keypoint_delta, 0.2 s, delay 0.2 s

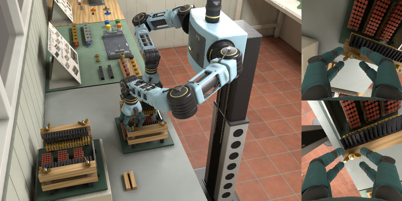R -7 964 1376, 0 100 0, -99 0 12, 35, tips 18 -25 131, 19 26 131, -19 26 131, -19 -26 131. L -92 963 1129, 0 100 0, 85 0 53, 34, tips 19 25 131, 19 -25 131, -19 -26 131, -19 26 131. Base. Camera 1115, -1 59 81, 100 1 0

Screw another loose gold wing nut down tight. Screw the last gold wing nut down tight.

R500500499477501553523501450i500500500m500500500r500500500 L500500500448500529550500469i500499500m500500500r500500500 B500500500
